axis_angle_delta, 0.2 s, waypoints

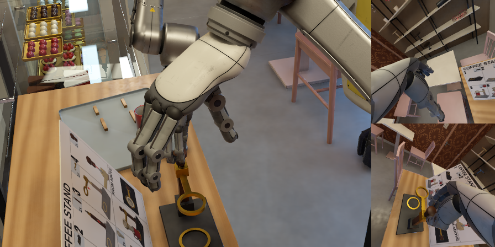R 474 -245 196, 0 0 -100, 77 64 0, 26, tips 15 29 134, 25 71 135, 7 72 135, -11 43 65. L 663 93 506, 0 0 -100, -100 0 0, 104, tips 9 10 133, 25 -112 135, 7 -113 135, -11 -113 131. Base. Camera 921 519 899, -42 -69 -58, -83 56 -7

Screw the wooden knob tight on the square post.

right position: 0.0 0.0 0.0; gripper: 3.1; thumb: 0.0 -0.3 0.0; index: 0.0 0.4 0.0; middle: 0.0 0.4 0.0; ring: 0.0 0.0 0.0
left position: 0.0 0.0 0.0
base: 0.0 0.0 0.0
